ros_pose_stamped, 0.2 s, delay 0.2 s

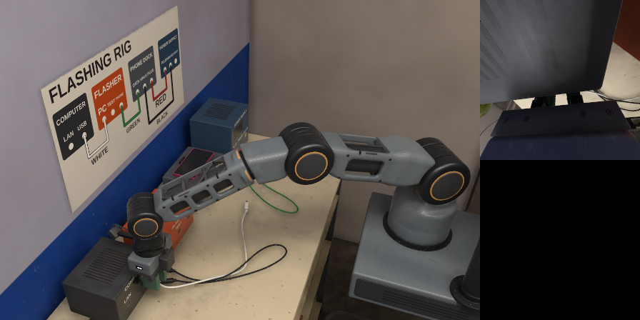R 588 331 53, 0 -1 -100, 0 -100 1, 19. Base. Camera 160 939 871, 29 -77 -57, -94 -35 0
pose: {position: {x: 0.5877, y: 0.3306, z: 0.0527}, orientation: {x: 1.000, y: 0.001, z: 0.000, w: 0.007}}
gripper: {position: 0.0193}
base: {forward: 0.0000, left: 0.0000, turn_left: 0.000}

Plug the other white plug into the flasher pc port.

pose: {position: {x: 0.5863, y: 0.3307, z: 0.0536}, orientation: {x: 1.000, y: 0.002, z: -0.001, w: 0.008}}
gripper: {position: 0.0279}
base: {forward: -0.0001, left: 0.0000, turn_left: 0.001}
